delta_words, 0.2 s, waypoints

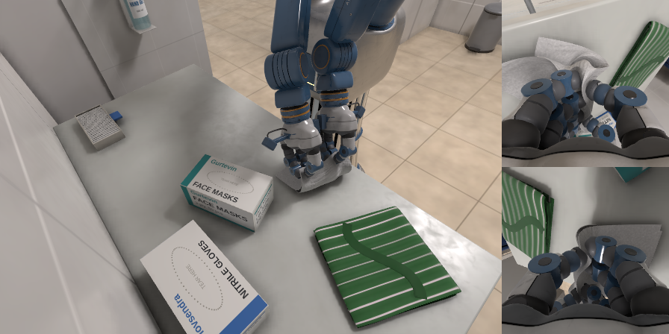R 89 468 394, 18 88 -44, -46 47 75, 0, tips 0 -9 112, 16 8 114, -16 9 115. L 161 473 434, 4 86 -51, 54 -45 -71, 0, tips 0 12 112, 15 -12 114, -16 -8 114. Camera 537, -6 75 66, 100 8 0

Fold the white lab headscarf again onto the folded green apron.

R right 23 up 2 near 27 tipnear 7 cw 5 tipright 3t500510493i500493496m501490493 L right 28 up 4 near 34 tipnear 6 cw 4 tipright 3t500492494i500507496m500508494
